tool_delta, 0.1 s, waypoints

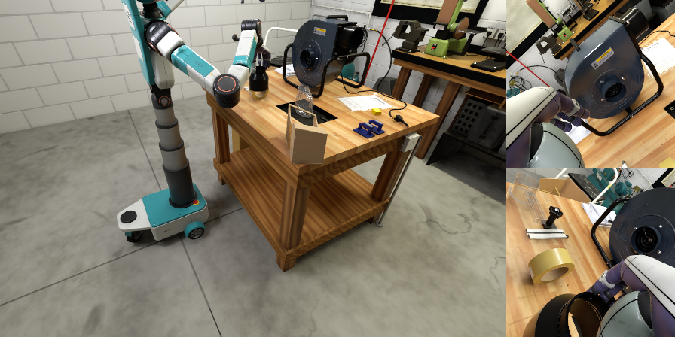R 28 385 1295, 0 100 0, 44 0 90, 59, tips 17 10 123, 21 83 123, 4 85 123, -13 79 119, -28 79 107. L 1 116 1490, 0 100 0, -87 0 -49, 93, tips 15 10 122, 21 -103 119, 4 -105 123, -13 -106 119, -28 -102 98. Camera 1487, 1 62 79, 100 -1 0

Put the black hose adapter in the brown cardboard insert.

R442457452500500500486t501541487i499473497m500486498r500496499 L501500500
